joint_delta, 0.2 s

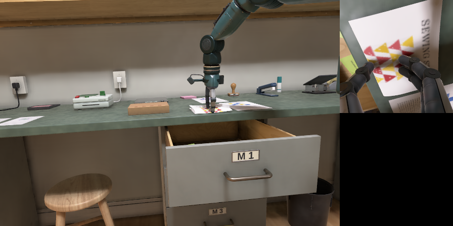R joints -34 0 62 66 -7 45 45, 560 311 205, 14 0 -99, 98 -12 14, 36, tips 0 -41 123, 10 10 123, -10 9 123. Torso joints 655. Camera -228 532 336, 98 -8 -18, -9 -99 -5

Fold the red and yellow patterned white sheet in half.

R501500496502499501500506t500494499i500500500m500501501
